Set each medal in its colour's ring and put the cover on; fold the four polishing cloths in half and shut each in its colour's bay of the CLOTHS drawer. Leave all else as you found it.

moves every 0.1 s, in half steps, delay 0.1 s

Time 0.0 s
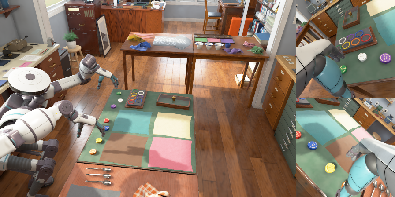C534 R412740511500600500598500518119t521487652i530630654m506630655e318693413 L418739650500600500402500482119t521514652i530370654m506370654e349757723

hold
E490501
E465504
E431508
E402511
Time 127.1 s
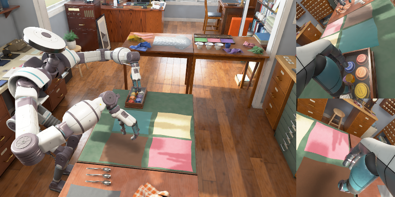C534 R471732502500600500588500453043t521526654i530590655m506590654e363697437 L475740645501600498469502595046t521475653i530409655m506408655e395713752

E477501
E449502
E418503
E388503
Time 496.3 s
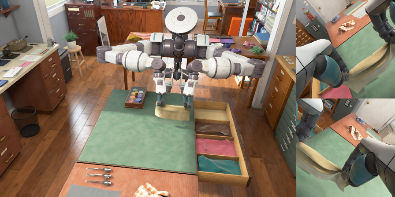C534 R521721565499600497497497400000t522553651i525571654m506566652e419669649 L562721560500600496524504597000t520446651i525430654m505435653e683679609

hold
hold
hold
hold
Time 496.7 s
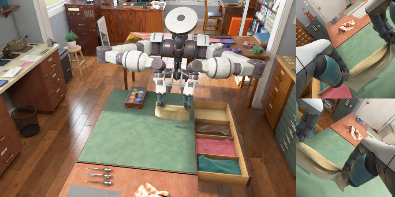C534 R521721565499600497497497400000t522553651i525571654m506566652e419670649 L562721560500600496524504597000t520446651i525430654m505435653e683679609

hold
hold
hold
hold
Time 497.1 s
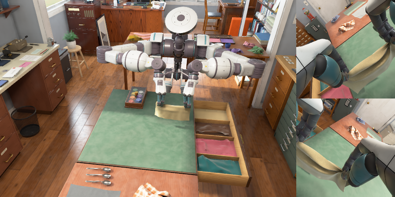C534 R521721565499600497497497400000t522553651i525571654m506566652e419670649 L562721560500600496524504597000t520446651i525430654m505435653e683679609

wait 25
B498500500
B491500500
B478500500
R500496506 B464500500
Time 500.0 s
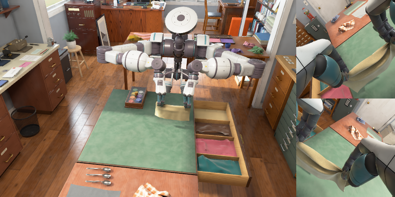C534 R521721566499600497497497400000t522553651i525571654m506566652e419669650 L562721561500600496524504597000t520446651i525430654m505435653e683679611

B452500500
B443500499
B437500499
B435500499
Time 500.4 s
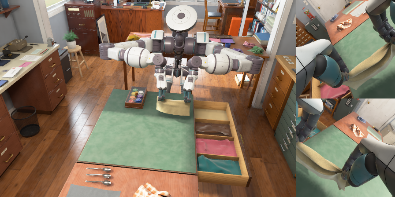C534 R523721585499600497497497400000t522553651i525571654m506566652e422669669 L565721580500600496524504597000t520446651i525430654m505435653e685679629

B437500500
B442500500
B451500500
B461500500
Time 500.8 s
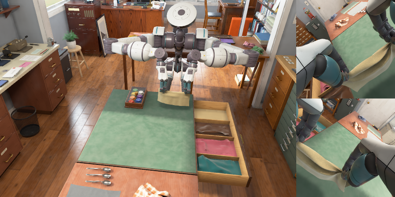C534 R527720612499600497497497400000t522553651i525571654m506566652e426670695 L568720607500600496524504597000t520446651i525430654m505435653e689679655

B474500500
B488500500
hold
hold
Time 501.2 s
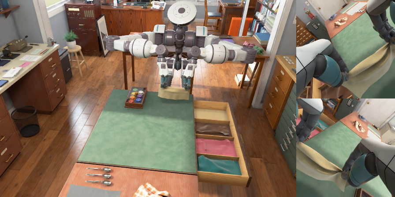C534 R529720624499600496497496400000t522553651i525571654m506566652e427670707 L570720619500600495524505597000t520446651i525430654m505435653e691679667

hold
hold
hold
hold
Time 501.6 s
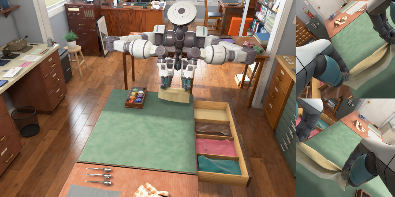C534 R528721622499600497497497400000t522553651i525571654m506566652e427670707 L570721617500600496524504597000t520446651i525430654m505435653e691679666

hold
hold
hold
hold
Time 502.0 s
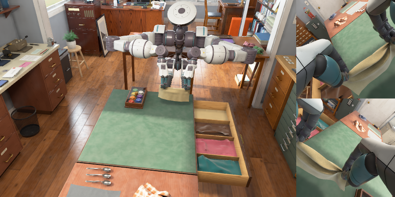C534 R529721623499600497497497400000t522553651i525571654m506566652e427670707 L570721618500600496524504597000t520446651i525430654m505435653e691679666

hold
hold
hold
hold
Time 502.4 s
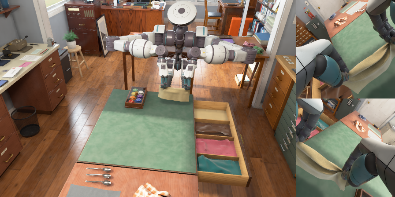C534 R529721623499600497497497400000t522553651i525571654m506566652e427670707 L570721618500600496524504597000t520446651i525430654m505435653e691679666

hold
hold
hold
hold
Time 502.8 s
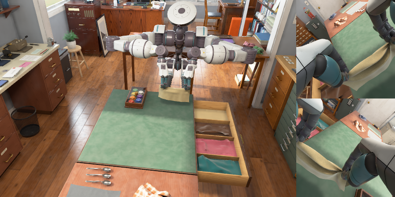C534 R529721623499600497497497400000t522553651i525571654m506566652e427670707 L570721618500600496524504597000t520446651i525430654m505435653e691679666

hold
hold
hold
hold
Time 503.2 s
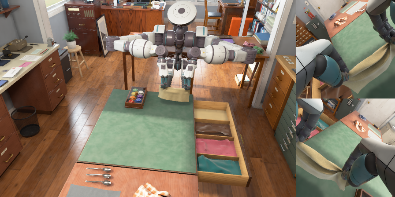C534 R529721623499600497497497400000t522553651i525571654m506566652e427670707 L570721618500600496524504597000t520446651i525430654m505435653e691679666

hold
hold
hold
hold
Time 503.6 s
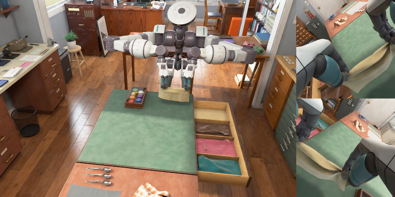C534 R529721623499600497497497400000t522553651i525571654m506566652e427670707 L570721618500600496524504597000t520446651i525430654m505435653e691679666

hold
hold
hold
hold
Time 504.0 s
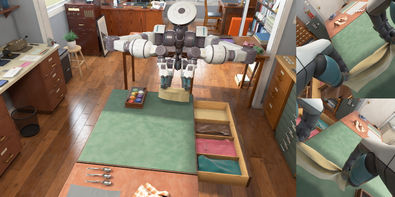C534 R529721623499600497497497400000t522553651i525571654m506566652e427670707 L570721618500600496524504597000t520446651i525430654m505435653e691679666

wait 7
R511502502 L511500502
R525504506 L523500505
R539504509 L540498505
R548502508 L551500507
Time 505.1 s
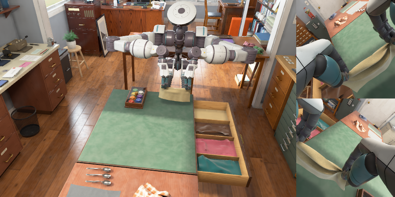C534 R531721623499600497497497400000t522553651i525571654m506566652e429670705 L572721618500600496524504597000t520446651i525430654m505435653e693679668

R556502508e532490465 L558500509
R560502508 L560502508
R561500510 L560502508
R560502513 L561506510
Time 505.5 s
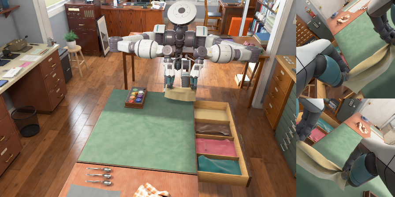C534 R542721625499600497497497400000t522553651i525571654m506566652e436668698 L584721620500600496524504597000t520446651i525430654m505435653e703680675

R559498511e542490462 L561504510e549498548
R559498511e544486463 L561502510
R559498511 L561500510
R561500510 L561500510e542500551
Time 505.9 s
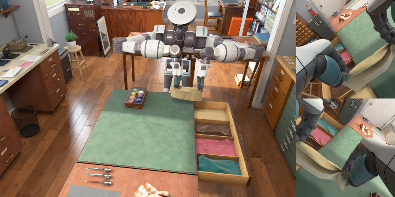C534 R555722628499600497497497400000t522553651i525571654m506566652e445667690 L596722622500600496524504597000t520446651i525430654m505435653e713681685

R562500508 L558500509e543492555
R564502507 L558504509
R565504509 L561508510
R562504508 L561506510
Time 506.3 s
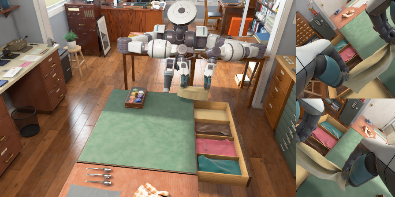C534 R568721629499600497497497400000t522553651i525571654m506566652e455665682 L609722624500600496524504597000t520446651i525430654m505435653e722681697

R560504508 L559504511
R560504513 L557506511
R558506513e554496474 L559506515
R558508513e549496476 L559504517
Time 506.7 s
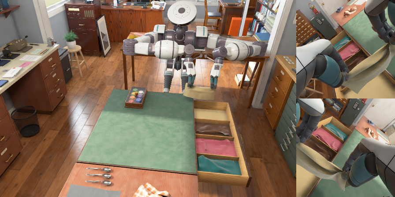C534 R581723631499600497497497400000t522553651i525571654m506566652e467666676 L621723626500600496524504597000t520446651i525430654m505435653e730682709

R557508516e551500477 L559504517e529500562
R555510518500498500500e554504479 L559506517
R555506518e553498481 L555504517
R552514520e551506482 L554512521
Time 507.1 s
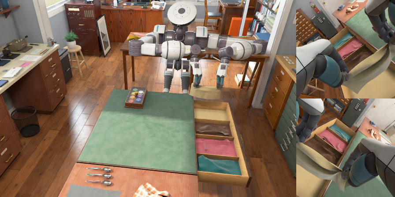C534 R593724634499600497497497400000t522553651i525571654m506566652e478665671 L634724629500600496524504597000t520446651i525430654m505435653e736682722

R547516517e550506484 L550514516
R540524516 L545522514
R530534513 L532530512
R520542510 L521538512
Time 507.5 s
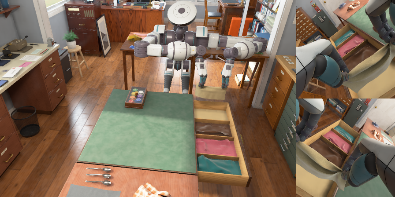C534 R603728638499600497498497400000t522553651i525571654m506566652e488667668 L644727633500600496524504597000t520446651i525430654m505435653e740682734

R512548509 L513550508
R505554507e507526495 L508558506
R500560506e503528497 L505562507500498500500
R498562507e503534497 L503560508
